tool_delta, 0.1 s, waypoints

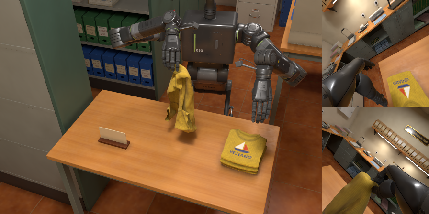R 23 814 1246, -2 90 -43, -4 -43 -90, 1, tips 15 38 125, 22 55 127, 4 54 128, -12 47 122, -28 49 110. L 347 951 1104, 0 100 0, 22 1 98, 96, tips 15 12 123, 21 -106 124, 4 -106 125, -13 -107 122, -28 -104 102. Base. Camera 1260, -3 64 77, 100 5 0

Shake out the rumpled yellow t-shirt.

R500506489502500500499t506547471i497472485m502480489r500500500l500500500 L500500488499500500500
